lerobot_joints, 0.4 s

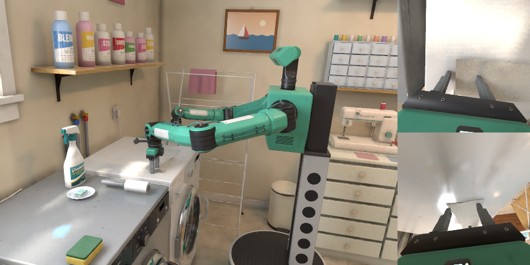R joints 64 27 -62 72 -87 77 120, 699 -88 36, -4 59 -81, -100 -9 -1, 62. L joints 80 42 -90 82 85 -81 42, 672 276 14, 0 -3 -100, 4 -100 3, 61. Torso joints 617. Camera 148 1584 603, 22 -94 -27, -97 -24 4
{"right_j1.pos": 63.7, "right_j2.pos": 27.4, "right_j3.pos": -61.7, "right_j4.pos": 72.0, "right_j5.pos": -86.7, "right_j6.pos": 76.8, "right_j7.pos": 120.0, "right_grip.pos": 56, "left_j1.pos": 80.0, "left_j2.pos": 42.3, "left_j3.pos": -89.6, "left_j4.pos": 82.2, "left_j5.pos": 84.7, "left_j6.pos": -81.2, "left_j7.pos": 42.2, "left_grip.pos": 56, "t1.pos": 617.3}

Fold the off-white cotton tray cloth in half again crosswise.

{"right_j1.pos": 68.0, "right_j2.pos": 25.0, "right_j3.pos": -61.6, "right_j4.pos": 73.5, "right_j5.pos": -86.2, "right_j6.pos": 79.1, "right_j7.pos": 125.8, "right_grip.pos": 56, "left_j1.pos": 79.9, "left_j2.pos": 42.1, "left_j3.pos": -89.8, "left_j4.pos": 82.0, "left_j5.pos": 84.4, "left_j6.pos": -81.4, "left_j7.pos": 42.3, "left_grip.pos": 56, "t1.pos": 617.1}
